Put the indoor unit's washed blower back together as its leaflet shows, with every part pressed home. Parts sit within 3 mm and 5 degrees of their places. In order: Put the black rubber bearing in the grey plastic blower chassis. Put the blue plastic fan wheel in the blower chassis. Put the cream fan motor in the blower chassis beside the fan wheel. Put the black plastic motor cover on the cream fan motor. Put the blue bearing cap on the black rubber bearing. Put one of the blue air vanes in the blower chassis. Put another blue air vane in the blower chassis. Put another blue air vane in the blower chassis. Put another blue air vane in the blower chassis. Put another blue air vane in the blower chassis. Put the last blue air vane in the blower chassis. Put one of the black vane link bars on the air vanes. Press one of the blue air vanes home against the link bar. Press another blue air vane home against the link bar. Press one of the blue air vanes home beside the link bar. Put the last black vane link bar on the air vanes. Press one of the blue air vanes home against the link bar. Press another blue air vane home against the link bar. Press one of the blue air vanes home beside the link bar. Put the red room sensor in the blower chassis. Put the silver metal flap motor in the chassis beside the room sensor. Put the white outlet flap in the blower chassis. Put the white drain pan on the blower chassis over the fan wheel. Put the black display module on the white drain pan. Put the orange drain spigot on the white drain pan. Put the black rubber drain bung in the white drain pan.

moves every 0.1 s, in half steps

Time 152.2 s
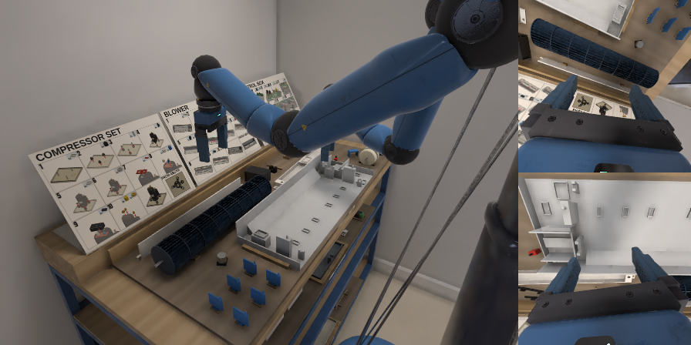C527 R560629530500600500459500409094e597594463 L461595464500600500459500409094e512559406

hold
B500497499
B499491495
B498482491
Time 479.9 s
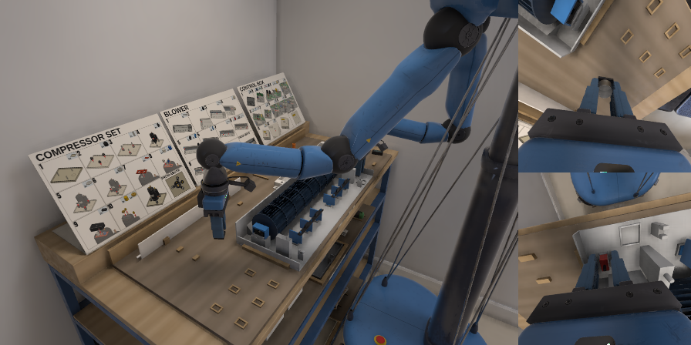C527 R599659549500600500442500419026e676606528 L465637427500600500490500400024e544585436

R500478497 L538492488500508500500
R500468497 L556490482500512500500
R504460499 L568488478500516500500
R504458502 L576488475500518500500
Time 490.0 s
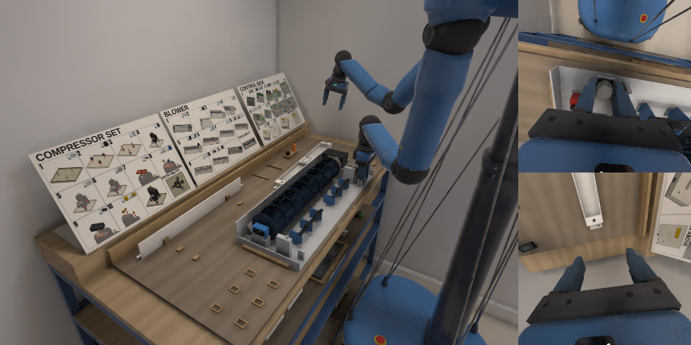C527 R588613639491599514417485554075e635591573 L599660535500600500442500419032e602606455

L503468500
L503452500
L502440499
L499436498
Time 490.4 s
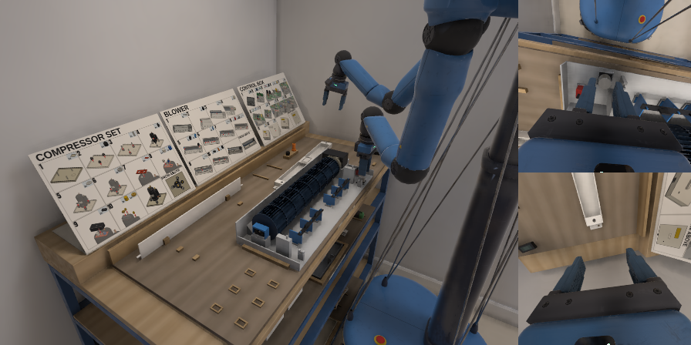C527 R588613639491599514417485554075e635591573 L599649535500600501442500419032e602606456

L496438498503500500500
L488438501510500500500
L479442505517502500500
L463454507515514504500
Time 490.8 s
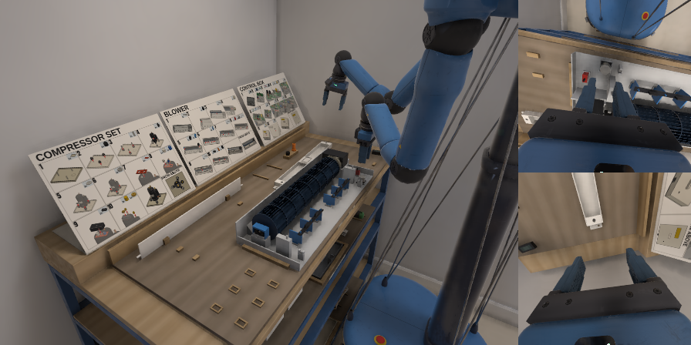C527 R588614639491599514417485554075e635591573 L597636535500600508441506419032e602606456

L443470506510526507500
L427484505505532507500
L419492504502532506503
L415492504500532507500
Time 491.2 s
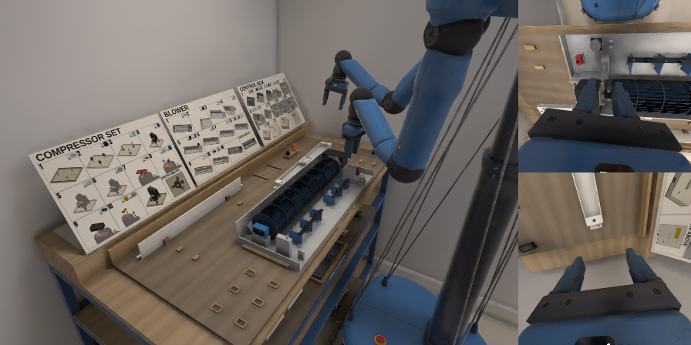C527 R588613639491599514417485554075e635591573 L582631536498599514425507435032e599606457

L412490504500532510500
L411492502497530510500
L411492502497530510495
L414490503496532508500
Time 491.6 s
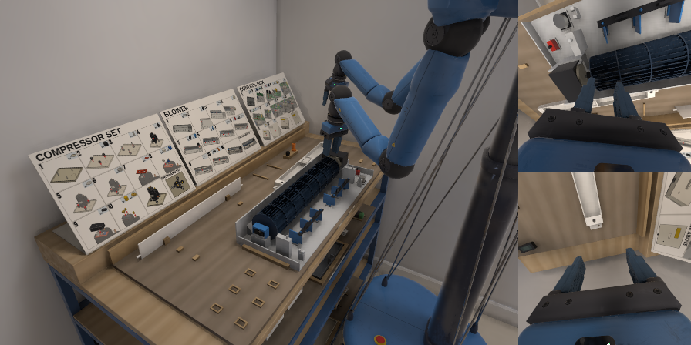C527 R588613639491599514417485554075e635591573 L564630537495599513412502452035e594604463

L415486504496532508494
L415488504495532506500
L416492503493532505500
L414494500493532505500
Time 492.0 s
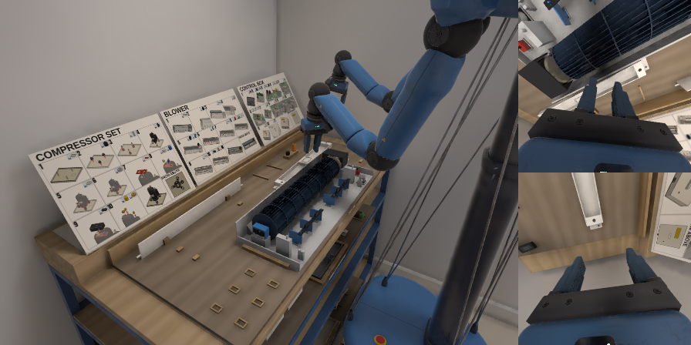C527 R588614639491599514417485554075e635591573 L543627538494599510402497478029e585601470

L412492497492532503500
L413492498493530500503
L414492500492530499500
L416494499490532497500
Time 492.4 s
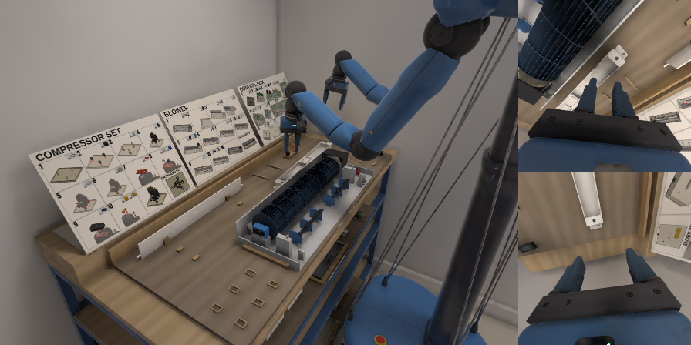C527 R588613639491599514417485554075e635591573 L523626537497600506400496503029e574595477

L418494495489532495500
L419494496492532496495
L420492501496532498500
L420490501500532500500
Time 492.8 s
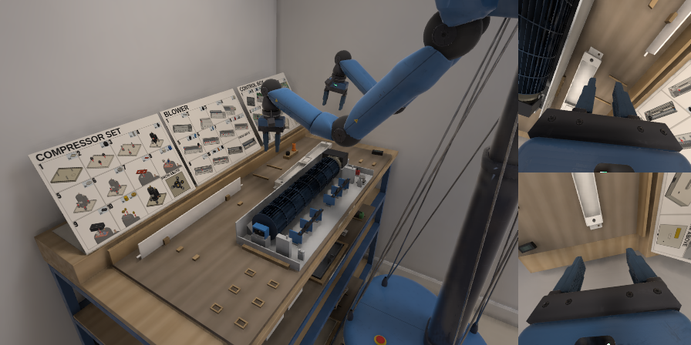C527 R587614639491599514417485554075e635591573 L505625537501600500404501528032e560586483

L418488499501532502504
L418490499501532502500
L423492499501532502500
L434492500501526502500
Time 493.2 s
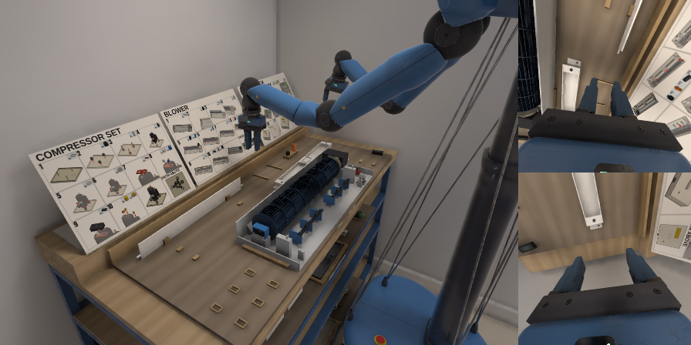C527 R587613639491599514417485554075e635591573 L489623536501600500412501548026e548574487

L450494502501518502500
L475496503501510502500
L493496500
L500498500
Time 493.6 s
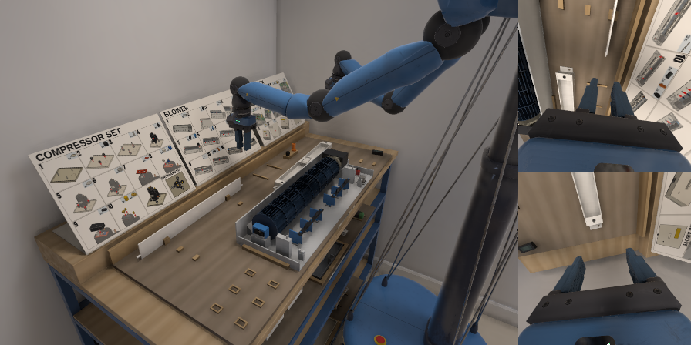C527 R587614639491599514417485554075e635591573 L480622537501600501419500558026e543568488

hold
hold
B500506500
B500516500
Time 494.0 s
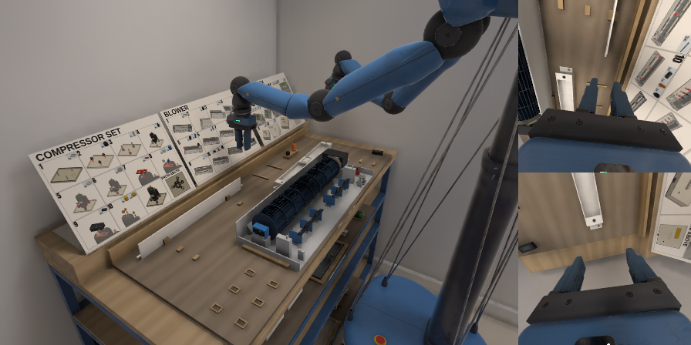C527 R587614639491599514417485554075e634591572 L480622537500600501419500558026e543568488

B500528500
B500538500
B500546500
B500553499
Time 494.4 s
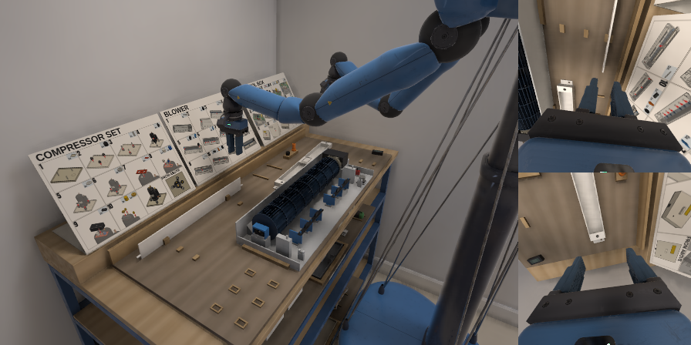C527 R578614626491599514417485554075e625591560 L471622523500600500419500558026e534568475

B500558499
B500560499
B500559500
B500557500
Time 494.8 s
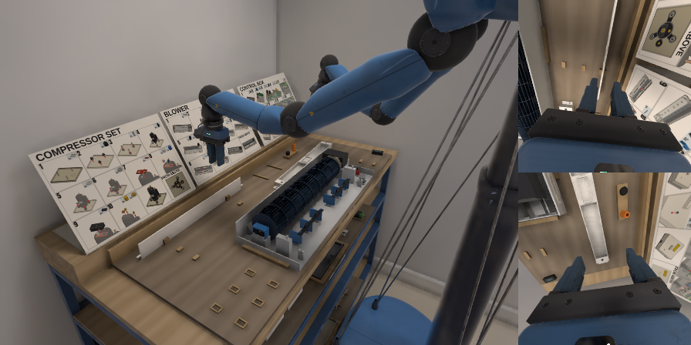C527 R563614604491599514417485554075e610591538 L455622502500600501419500558026e518568454

B500553499
B500547499
B500539500
B500529500
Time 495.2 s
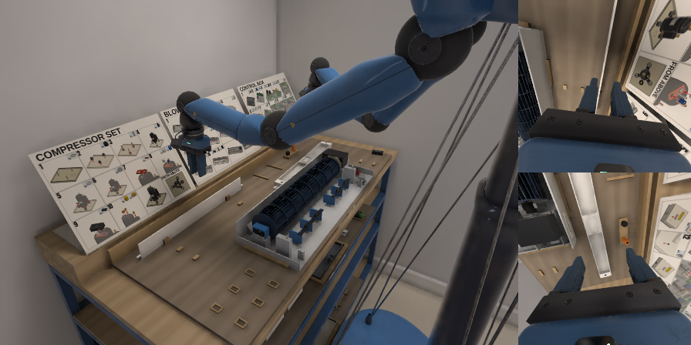C527 R550613587491599514418485554075e598591521 L443622484501600501419500558026e506568436

B500519500
hold
hold
hold
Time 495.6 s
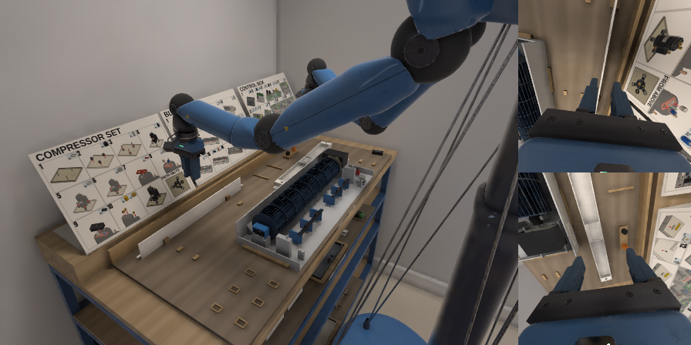C527 R548613583491599514418485554075e595591517 L440622481501600501419500558026e503568433

hold
hold
hold
hold
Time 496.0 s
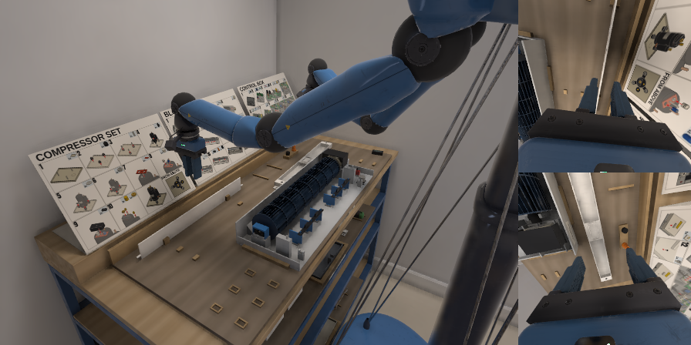C527 R548614584491599514418485554075e595591517 L440622481500600501419500558026e504568433

hold
hold
hold
R500504500 L500502500
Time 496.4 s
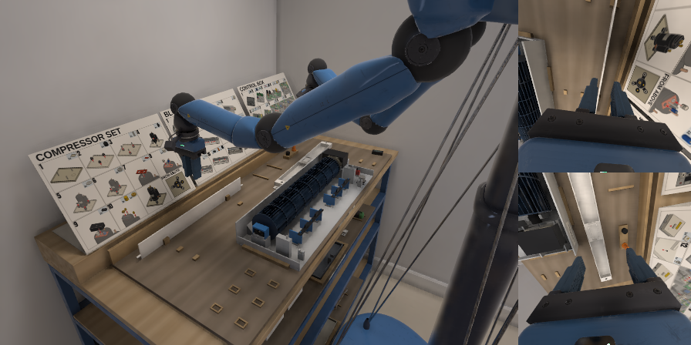C527 R548614584491599514418485554075e595591517 L440622481500600501419500558026e503568433

R499514498e500516500 L499514498e500516500
R500530497e500534500 L499532498e500534500
R500542500e500544500 L500546500e500544500
R500552500e502544499 L500552500e500544500
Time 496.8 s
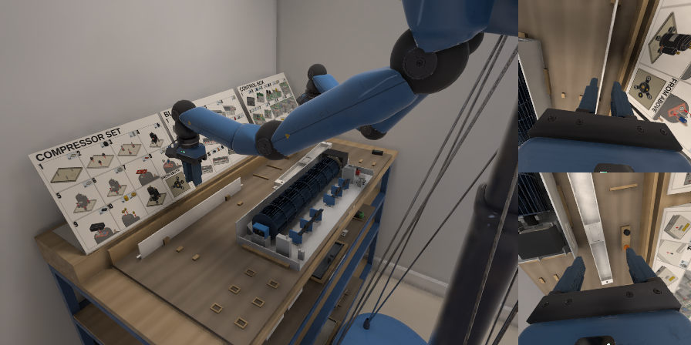C527 R548620583491599514418485554075e595597517 L440629481501600501419500558026e503574433

R501550502e502544496 L501548502e500542500
R500542500e502540499 L500542500e500540500
R500538500e500540500 L502538499e500540500
R502538499e500540500 L502538499e500540500
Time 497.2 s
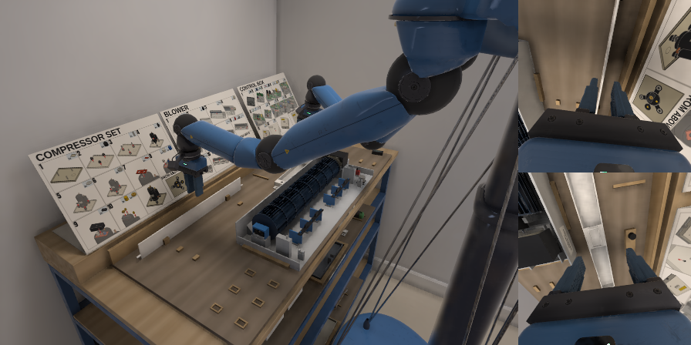C527 R548631584491599514418485554075e596606517 L440639481500600501419500558026e503583433

R502538499e500540500 L500538500e500540500
R500530500e497538502 L500532500e500540500
R500516500e496528505 L500516500e500530500
hold
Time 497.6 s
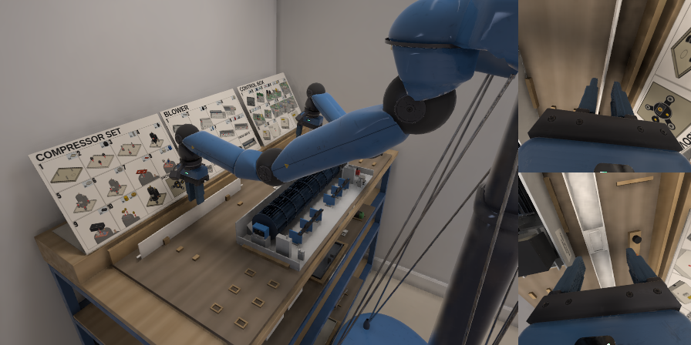C527 R548637584491599514418485554075e595614517 L440646481501600501419500558026e503592433

hold
hold
hold
L502502499500500500503
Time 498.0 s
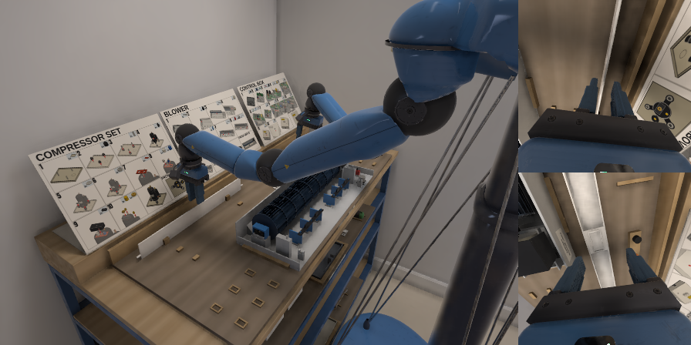C527 R548637583491599514418485554075e595614517 L440645481500600501419500558026e503592433

L502508499
L500514497500500500495
L500522497
L500526497500500500490
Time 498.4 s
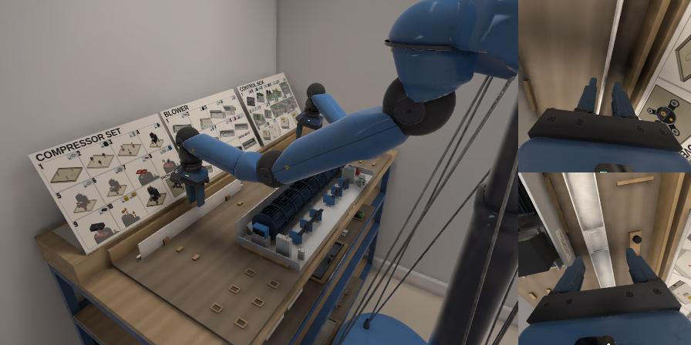C527 R548637583491599514418485554075e595614517 L440648481500600501419500558029e504592432

L500528497
L500528497500498500488
L500522497
L500516500
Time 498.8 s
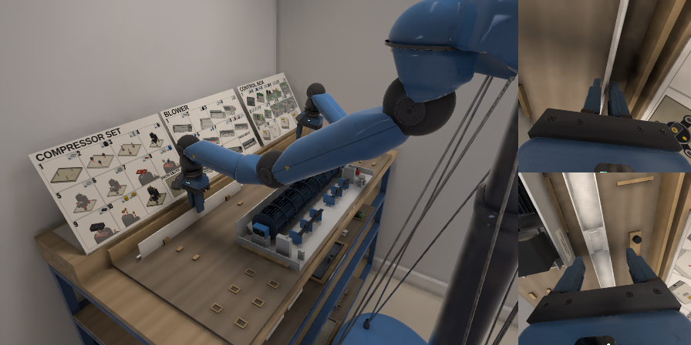C527 R548637583491599514418485554075e595614517 L440654480501600500418500558017e504592432

hold
hold
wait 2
L500500500500500500482
hold
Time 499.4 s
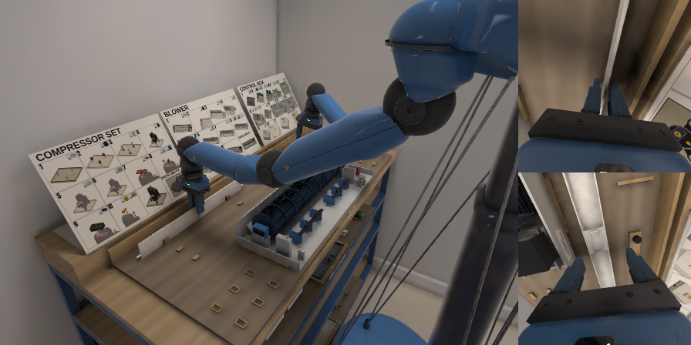C527 R548637583491599514418485554075e595614517 L440655481501600500418500558017e504592432

hold
hold
hold
hold
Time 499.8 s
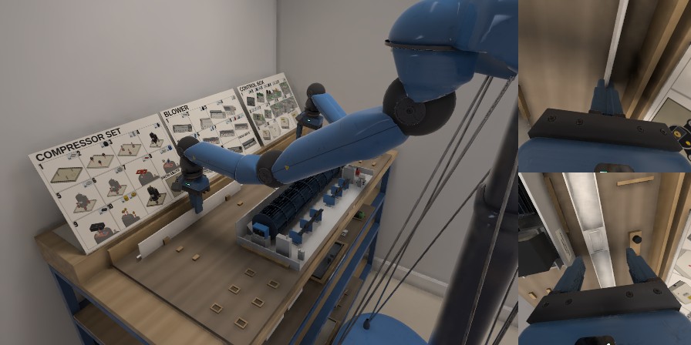C527 R548637583491599514418485554075e595614517 L440655481501600500418500558003e504592432

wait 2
R500496500 L502496499
R500486500e500486500 L502486499e502488499
R500472500e500472500 L499472498e500470500
R502460499e500462500 L499458498e498460501
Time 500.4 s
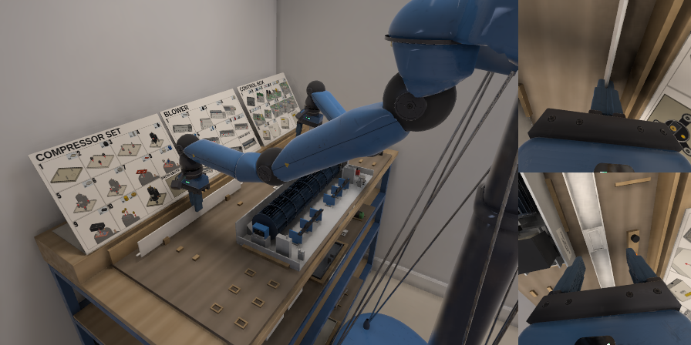C527 R548635584491599514418485554075e595611517 L440653481501600500418500558003e504589432

R502450499e498458501 L502448499e500462500
R500450500e497458502 L503450500e503462500
R500458500e500460500 L500458500e501462502
R500462500e500462500 L500462500e500462500
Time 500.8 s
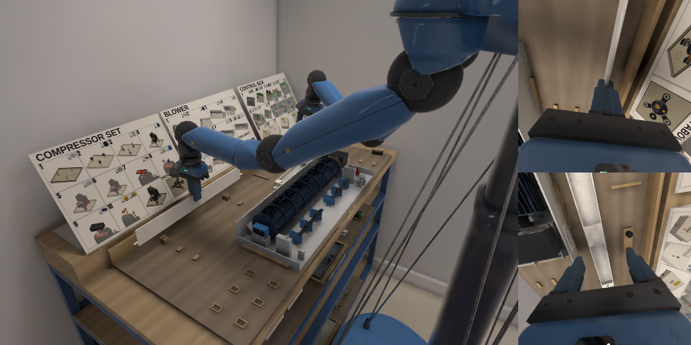C527 R548623583491599514418484554075e595602518 L440642480501600500418500558003e504581432

R500462500e500462500 L500460500e500462500
R502464499e502462499 L502462499e500462500
R502460499e502460499 L502460499e500460500
R502458499e500460500 L502458499e500460500
